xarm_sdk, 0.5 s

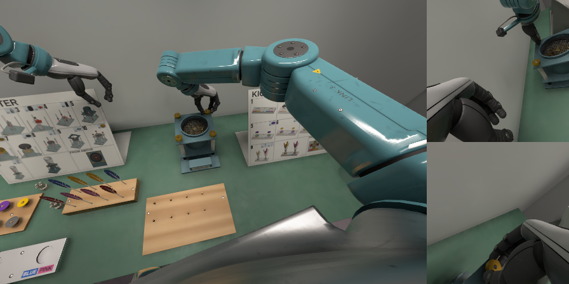R 590 -145 155, 0 0 -100, 17 -99 0, 17, tips 15 31 124, 21 62 125, 4 64 125. L 635 189 252, 0 0 -100, -59 80 0, 19, tips 15 -30 125, 21 -64 126, 4 -64 125. Base. Head -19 53. Camera 154 -24 537, 57 -20 -80, -33 -95 0
right.set_servo_cartesian([590.1, -144.8, 154.7, 179.7, -0.1, 9.9])
right.set_gripper_position(150)
right.move_thumb(15.1, 31.3, 124.3)
right.move_index(21.1, 62.2, 125.2)
right.move_middle(3.9, 64.3, 125.5)
left.set_servo_cartesian([634.5, 189.3, 252.5, 180.0, 0.0, -143.6])
left.set_gripper_position(172)
left.move_thumb(15.0, -29.8, 124.5)
left.move_index(21.2, -64.3, 125.8)
left.move_middle(3.7, -64.1, 125.1)
base.move(0.0, 0.0, 0.0)
head.move(-19.0, 52.8)

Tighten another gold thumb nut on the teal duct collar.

right.set_servo_cartesian([588.8, -145.4, 154.7, 179.7, -0.1, 10.4])
right.set_gripper_position(183)
right.move_thumb(15.2, 30.0, 124.4)
right.move_index(21.5, 64.6, 125.6)
right.move_middle(3.8, 66.4, 125.7)
left.set_servo_cartesian([634.1, 189.2, 252.7, 180.1, 0.0, -143.6])
left.set_gripper_position(173)
left.move_thumb(15.0, -29.9, 124.5)
left.move_index(21.2, -64.7, 125.8)
base.move(0.0, 0.1, 0.0)
head.move(-18.8, 52.8)
